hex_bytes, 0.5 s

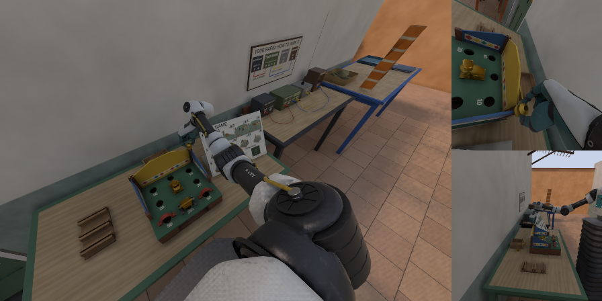R -202 569 595, 0 100 1, -100 0 -7, 12, tips 11 28 125, 21 64 126, 7 45 69, -10 42 62, -22 41 56. Base. Head -46 46. Camera 784, 0 72 69, 100 0 0

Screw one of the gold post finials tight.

7FC800804800800800CF77FB72D8267CD8D982D800800800800800800800800800800800800800800
